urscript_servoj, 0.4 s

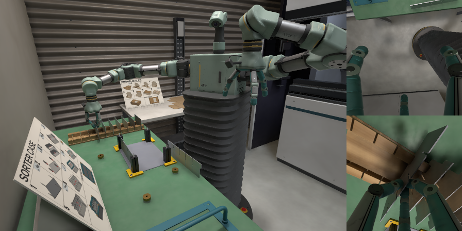R joints 86 66 -98 69 -116 94 -1, 491 -558 71, 0 0 -100, -91 41 0, 3, tips 0 -10 147, 8 5 148, -7 5 148. L joints 112 58 -80 123 -115 136 -70, 361 270 321, 0 0 -100, 0 -100 0, 142, tips 0 82 147, 71 -41 147, -71 -41 147. Torso joints 405. Base. Camera 1041 464 472, -75 -58 -32, -61 79 -3
servoj([1.4997, 1.1593, -1.7081, 1.2103, -2.0197, 1.6353, -0.0215]) # right
rq_move(250) # right
set_thumb([0.000, -0.010, 0.147]) # right
set_index([0.008, 0.005, 0.148]) # right
set_middle([-0.007, 0.005, 0.148]) # right
servoj([1.9493, 1.0048, -1.3937, 2.1476, -2.0010, 2.3662, -1.2265]) # left
rq_move(0) # left
set_thumb([0.000, 0.082, 0.147]) # left
set_index([0.071, -0.041, 0.147]) # left
set_middle([-0.071, -0.041, 0.147]) # left
set_torso([0.405])
set_base([0.000, 0.000, 0.0000])

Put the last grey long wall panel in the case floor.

servoj([1.4995, 1.1599, -1.7082, 1.2114, -2.0199, 1.6350, -0.0207]) # right
rq_move(240) # right
set_thumb([0.000, 0.007, 0.137]) # right
set_index([-0.012, -0.007, 0.132]) # right
set_middle([0.014, -0.008, 0.132]) # right
set_base([0.000, 0.000, -0.0002])
